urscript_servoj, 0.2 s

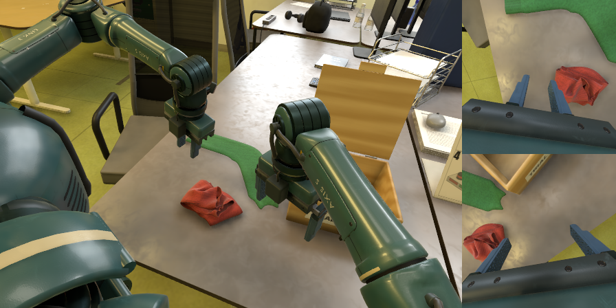R joints 88 56 -76 118 -91 99 -114, 417 -226 132, 12 -2 -99, -8 -100 1, 110. L joints 109 18 -102 104 -81 92 -92, 413 59 123, 10 22 -97, 10 -97 -21, 36. Torso joints 230. Base. Camera 84 -372 532, 59 52 -62, 70 -71 7
servoj([1.5440, 0.9741, -1.3214, 2.0633, -1.5929, 1.7354, -1.9870]) # right
rq_move(0) # right
servoj([1.9070, 0.3124, -1.7802, 1.8196, -1.4130, 1.6049, -1.5978]) # left
rq_move(171) # left
set_torso([0.230])
set_base([0.000, 0.000, 0.0000])

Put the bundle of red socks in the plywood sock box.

servoj([1.5379, 0.8240, -1.3364, 2.0345, -1.5798, 1.7436, -1.8886]) # right
servoj([1.9284, 0.5317, -1.7702, 1.9618, -1.4576, 1.5626, -1.6366]) # left
set_base([0.000, 0.000, 0.0001])
